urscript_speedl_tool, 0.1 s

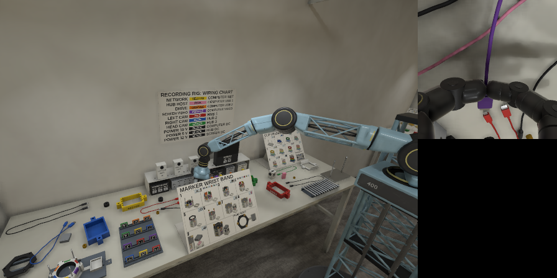R -33 789 1025, -15 98 -15, 8 -13 -99, 0, tips 0 -13 158, 30 110 168, 0 8 161, -30 110 168. Base. Camera 1636, 2 39 92, 100 -5 0

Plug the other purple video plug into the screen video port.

speedl(in_tool([-0.010, 0.014, -0.230, 0.01, -0.01, 0.09]), a=5)
rq_move(255)
set_thumb([0.000, 0.009, -0.006])
set_index([0.000, -0.020, 0.010])
set_middle([0.000, -0.017, -0.010])
set_ring([0.000, -0.020, 0.010])
set_base([0.000, 0.000, 0.00])
